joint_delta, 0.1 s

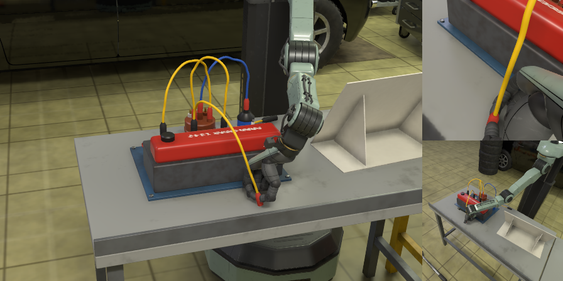R joints 17 48 42 -24 -100 145, 696 -286 11, 33 -13 -93, -89 -37 -26, 2, tips 22 39 128, 26 68 130, 8 52 84, -13 49 74. Torso joints 594. Base. Camera 1908 -668 843, -87 18 -46, 19 98 2

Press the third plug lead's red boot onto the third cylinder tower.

R500500500500500500498t501511496i501489495m500500496r500500497 B500500500
